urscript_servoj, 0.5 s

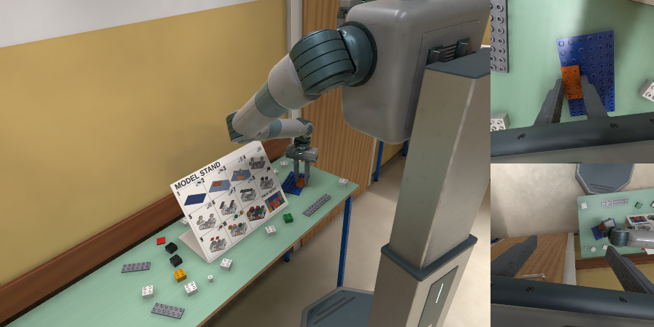R joints 88 50 -58 126 108 -115 80, 452 -259 567, 0 0 -100, 0 100 0, 128. L joints 53 7 -100 79 -125 72 -155, 488 -45 25, 0 0 -100, 83 55 1, 31. Torso joints 915. Base. Camera -449 701 853, 76 -39 -52, -49 -86 -8
servoj([1.5355, 0.8724, -1.0198, 2.2058, 1.8816, -1.9995, 1.3953]) # right
rq_move(0) # right
servoj([0.9273, 0.1219, -1.7401, 1.3763, -2.1888, 1.2484, -2.7120]) # left
rq_move(193) # left
set_torso([0.915])
set_base([0.000, 0.000, 0.0000])

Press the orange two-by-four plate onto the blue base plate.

servoj([1.5396, 0.8709, -1.0188, 2.2060, 1.8859, -2.0013, 1.3985]) # right
servoj([0.9269, 0.1279, -1.7437, 1.3848, -2.1917, 1.2443, -2.7065]) # left
rq_move(213) # left
set_torso([0.914])
set_base([0.000, 0.000, -0.0004])
